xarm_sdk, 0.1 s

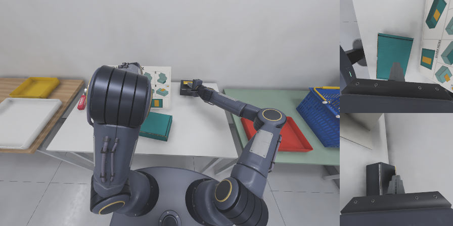R 753 -67 128, 82 46 -36, 40 0 92, 0. L 449 201 197, 0 0 -100, 100 -6 0, 0. Base. Camera 47 7 708, 59 6 -80, 10 -99 0
right.set_servo_cartesian([753.2, -66.7, 127.8, 111.2, -10.5, 115.2])
right.set_gripper_position(2)
left.set_servo_cartesian([448.8, 201.4, 197.3, -179.9, 0.0, 86.6])
left.set_gripper_position(0)
base.move(0.0, 0.0, 0.0)

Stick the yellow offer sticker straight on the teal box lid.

right.set_servo_cartesian([726.8, -66.7, 144.4, 108.5, -9.1, 115.2])
left.set_servo_cartesian([448.4, 201.4, 197.3, -179.9, -0.1, 86.6])
